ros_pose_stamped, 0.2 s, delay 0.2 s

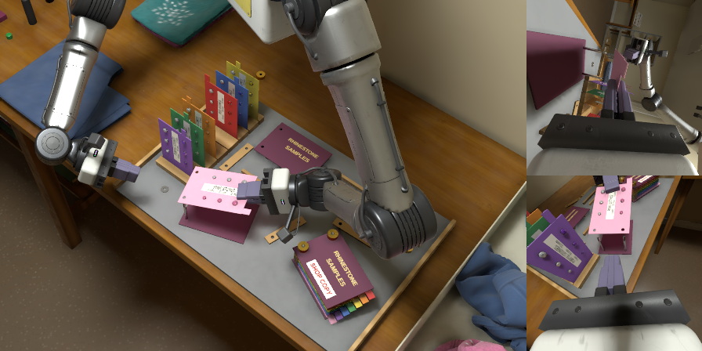R 322 -8 949, -72 59 -37, 63 77 0, 0. L 143 153 942, 78 -59 -21, 15 -15 98, 1. Base. Camera 547 898 2185, -30 -50 -81, -86 52 0
right_pose: {position: {x: 0.3225, y: -0.0081, z: 0.9488}, orientation: {x: -0.279, y: -0.780, z: -0.189, w: 0.527}}
right_gripper: {position: 0.0000}
left_pose: {position: {x: 0.1426, y: 0.1533, z: 0.9417}, orientation: {x: 0.702, y: 0.337, z: 0.290, w: 0.557}}
left_gripper: {position: 0.0008}
base: {forward: 0.0000, left: 0.0000, turn_left: 0.000}

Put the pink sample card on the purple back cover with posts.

right_pose: {position: {x: 0.3226, y: -0.0079, z: 0.9488}, orientation: {x: -0.279, y: -0.780, z: -0.189, w: 0.528}}
left_pose: {position: {x: 0.1442, y: 0.1541, z: 0.9283}, orientation: {x: 0.702, y: 0.332, z: 0.297, w: 0.555}}
left_gripper: {position: 0.0001}
base: {forward: -0.0001, left: 0.0000, turn_left: 0.000}
